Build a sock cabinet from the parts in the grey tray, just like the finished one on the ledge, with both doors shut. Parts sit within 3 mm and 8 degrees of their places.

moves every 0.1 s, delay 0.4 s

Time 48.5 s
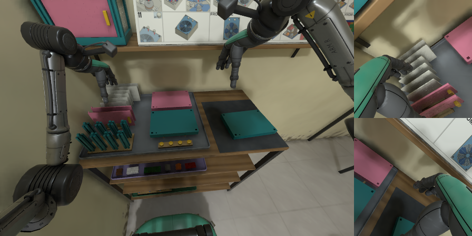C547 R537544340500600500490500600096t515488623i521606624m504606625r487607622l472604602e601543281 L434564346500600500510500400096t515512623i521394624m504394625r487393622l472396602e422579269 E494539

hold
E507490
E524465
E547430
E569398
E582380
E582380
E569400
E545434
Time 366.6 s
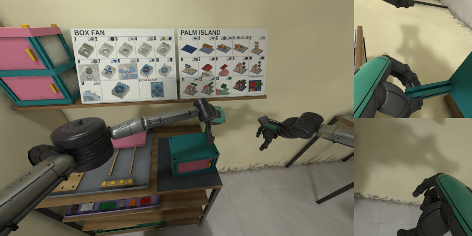C538 R594605341493600502529500596044t515506625i515587625m506543575r490540566l479539560e624536241 L538594363487576564402497483014t515469624i523439625m506440625r490457556l478458551e446550292 E494536

Lt500502500i500498500m500498500
Lt500506500i500494500m500492500r500501502l500501501
Lt500508500i500491501m500490500r500502504l500502503
Ll501502506
Lr500501506l500501504
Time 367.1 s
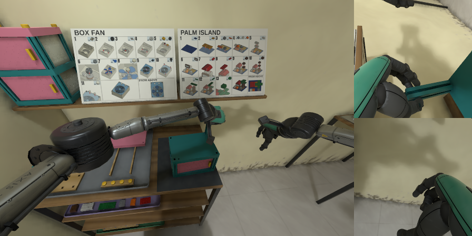C538 R594605341493600502529500596044t515506625i515587625m506543575r490540566l479539560e624536241 L538594363487576564402497482020t515472624i524436625m507437625r490457556l478458551e446550292 E494536

hold
Li500499500r500501504l500500502
Lr500500502
Lr500500502
Ll500500501
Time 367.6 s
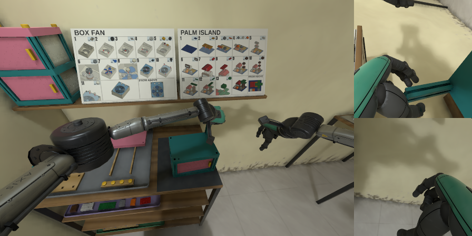C538 R594605341493600502529500596044t515506625i515587625m506543575r490540566l479539560e624536241 L538594363487576564402497482037t514480624i524427626m507427625r490460564l478460557e446550292 E494536

Lr500500501
hold
L500499499t501496500i500503500m500503500l501501501
L500497497m500501500
L500494495t501490498i500505499m500504499r500500498l500500499
L501489492t500498500i500502500m500501500r499500500l500500501
L501485489t500494499i500504499m500504499r500500499l500500499
L499483487t499504501i500499500m500500501r500500501l500500501
L492485485500499500500r500500501
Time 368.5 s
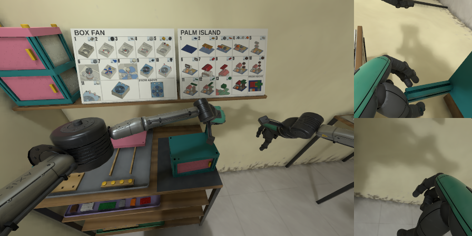C538 R594605341493600502529500596044t515506625i515587625m506543575r490540566l479539560e624536241 L538594363487576564402497483032t515476624i524429626m507429625r490460566l479461559e445549292 E494536

L479488484500497499500t500504501
L466492483500496499500
L455495482499495500500e456499495
L451496481499494500500e453498492
L450495481499494499500e452499488
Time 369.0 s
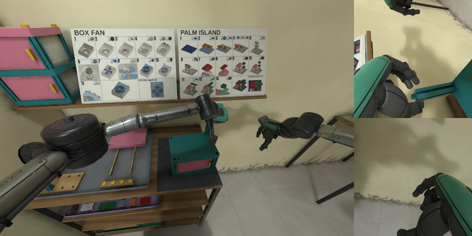C538 R594605341493600502529500596044t515506625i515587625m506543575r490540566l479539560e623536241 L535586355486576564402498481030t515476624i524431625m507431625r490460566l478461560e438547293 E494536

L450496481499495499500e453500485
L450495482500495500500e455498482
L450496482500494500500
L450497482499493500500
L450500483499491500500
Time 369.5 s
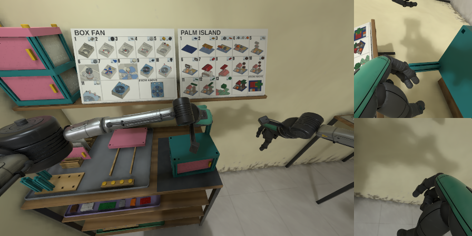C538 R594605341493600502529500596044t515506625i515587625m506543575r490540566l479539560e624536241 L513584347483576562404500473030t515476625i524430625m507431625r490460566l478461560e415548288 E494536

L450503486499488500500
L451506488499486500500
L450508488499485501500e473498474
L449508488499484501500e474497473
L449508489500483501500e476497471
